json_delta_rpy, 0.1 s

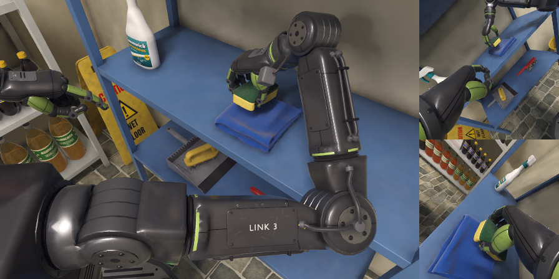R 366 -440 532, 14 0 -99, 68 73 9, 45, tips 16 13 124, 21 73 125, 4 73 125, -13 70 122, -28 70 109. L 296 -75 561, 11 -23 -97, -41 88 -25, 0, tips 33 -78 94, 29 -110 121, 5 -40 64, -10 -38 58, -22 -37 55. Camera -131 -346 938, 67 0 -74, -6 -100 -5

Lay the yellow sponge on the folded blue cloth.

{"right": {"position": {"x": -4.6, "y": -6.9, "z": -3.5}, "grip": 0.31}}
